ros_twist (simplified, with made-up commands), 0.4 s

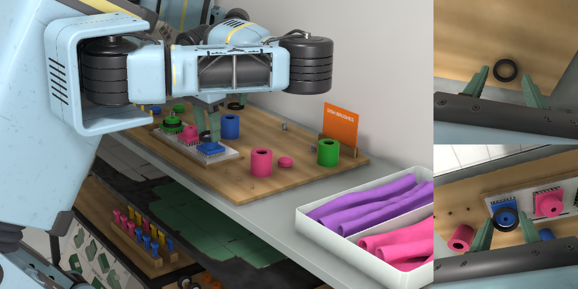R 374 -82 79, 14 0 -99, 0 100 0, 46. L 639 177 43, 1 0 -100, 1 100 0, 60. Base. Camera -385 -1217 612, 52 76 -38, 82 -57 0

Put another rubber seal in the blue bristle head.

right_twist: {linear: {x: 0.009, y: 0.000, z: -0.006}, angular: {x: 0.00, y: 0.00, z: 0.00}}
right_gripper: {position: 0.041}
left_twist: {linear: {x: 0.000, y: 0.000, z: 0.000}, angular: {x: 0.00, y: 0.00, z: 0.00}}
left_gripper: {position: 0.060}
cmd_vel: {linear: {x: 0.000, y: 0.000}, angular: {z: 0.000}}
